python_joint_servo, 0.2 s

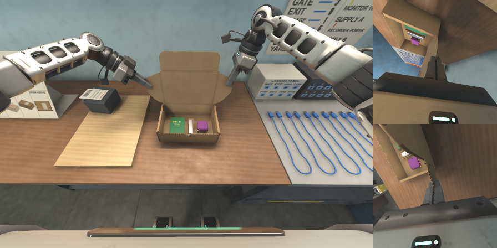R joints 82 30 -71 62 -90 93 -49, 567 -174 193, -3 26 -97, 99 -15 -7, 2. L joints 82 39 -87 62 128 -69 -68, 572 159 180, 4 -70 -71, 99 13 -7, 2. Torso joints 451. Base. Head 0 52. Camera 115 0 497, 62 0 -79, 0 -100 0
right.servo_j([1.425, 0.517, -1.240, 1.079, -1.567, 1.628, -0.858])
right.gripper.move(0.002)
left.servo_j([1.434, 0.688, -1.514, 1.080, 2.236, -1.203, -1.193])
left.gripper.move(0.002)
torso.move(0.451)
base.move(0.000, 0.000, 0.000)
head.move(-0.002, 0.906)

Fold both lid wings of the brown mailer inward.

right.servo_j([1.412, 0.564, -1.238, 1.190, -1.586, 1.598, -0.646])
right.gripper.move(0.000)
left.servo_j([1.450, 0.781, -1.546, 1.278, 2.164, -1.048, -0.975])
left.gripper.move(0.000)
